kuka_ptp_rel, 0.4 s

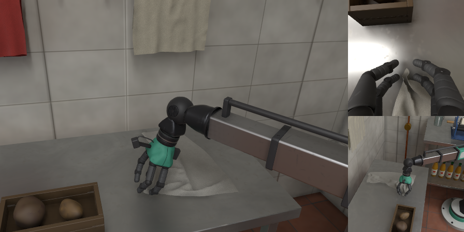R joints -35 137 137 18 -77 35, 675 519 753, 2 37 -93, 100 -5 0, 29, tips 18 -22 147, 18 23 147, -18 24 147, -18 -23 147. Torso joints 651. Camera -31 702 1350, 84 -31 -46, -32 -95 5

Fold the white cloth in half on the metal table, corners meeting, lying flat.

PTP_REL {A1 -0.74, A2 -8.8, A3 -8.8, A4 -4.13, A5 4.58, A6 16.67}
GRIP(26.6)
SET_thumb({thumb_x 0.0, thumb_y 0.7, thumb_z 0.0})
SET_index({index_x 0.0, index_y -0.4, index_z 0.0})
SET_middle({middle_x 0.0, middle_y -0.6, middle_z 0.1})
SET_ring({ring_x 0.0, ring_y 0.5, ring_z 0.0})
